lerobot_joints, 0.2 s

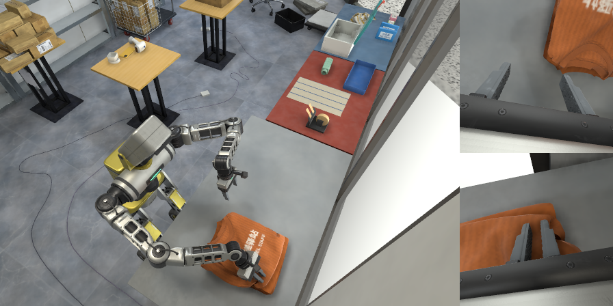R joints 84 12 -93 52 -122 51 48, 713 -86 95, 66 5 -75, 8 -100 1, 15. L joints 95 43 -75 115 -90 103 76, 418 153 221, 21 2 -98, 8 -100 0, 77. Torso joints 345. Base. Camera 745 -427 1391, -30 52 -80, 86 51 1
{"right_j1.pos": 84.1, "right_j2.pos": 12.0, "right_j3.pos": -93.2, "right_j4.pos": 51.9, "right_j5.pos": -121.9, "right_j6.pos": 51.2, "right_j7.pos": 47.8, "right_grip.pos": 14, "left_j1.pos": 95.5, "left_j2.pos": 42.7, "left_j3.pos": -75.0, "left_j4.pos": 114.7, "left_j5.pos": -90.3, "left_j6.pos": 102.5, "left_j7.pos": 75.8, "left_grip.pos": 70, "t1.pos": 344.7, "forward.pos": 0.0, "left.pos": 0.0, "turn_left.pos": 0.0}

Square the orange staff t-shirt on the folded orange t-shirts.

{"right_j1.pos": 83.0, "right_j2.pos": 11.6, "right_j3.pos": -93.5, "right_j4.pos": 51.0, "right_j5.pos": -122.6, "right_j6.pos": 50.1, "right_j7.pos": 48.1, "right_grip.pos": 14, "left_j1.pos": 95.4, "left_j2.pos": 42.7, "left_j3.pos": -75.0, "left_j4.pos": 114.7, "left_j5.pos": -90.3, "left_j6.pos": 102.5, "left_j7.pos": 75.8, "left_grip.pos": 70, "t1.pos": 344.6, "forward.pos": -0.1, "left.pos": 0.0, "turn_left.pos": 0.0}
